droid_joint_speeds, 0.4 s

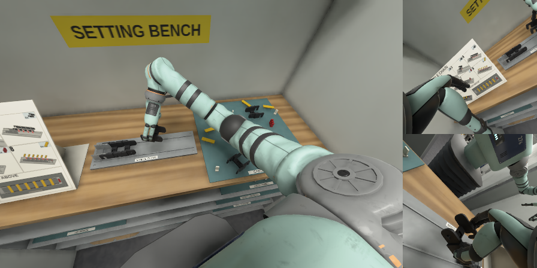R joints 58 21 -23 75 137 -140 -44, 487 -66 111, 14 20 -97, -80 59 0, 51, tips 13 8 105, 17 71 105, 3 72 105. L joints -19 90 50 142 114 -97 78, 323 340 264, -1 1 -100, -100 -1 1, 81, tips 13 10 103, 18 -89 104, 3 -90 105. Torso joints 279. Base. Head -29 47. Camera 108 -37 540, 53 -33 -78, -48 -87 4

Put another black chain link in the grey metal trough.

[0.62, -0.46, -0.39, -1.33, -0.09, 0.10, -1.15, 0.55, 0.000, 0.000, 0.000, 0.000, 0.000, 0.000, 0.000, 0.000, 0.000, 0.00, 0.02, 0.01, 0.01, 0.01, -0.01, 0.02, 0.00, 0.000, 0.000, 0.000, 0.000, 0.000, 0.000, 0.000, 0.000, 0.000, -0.002, 0.000, 0.000, 0.000, 0.00, 0.00]
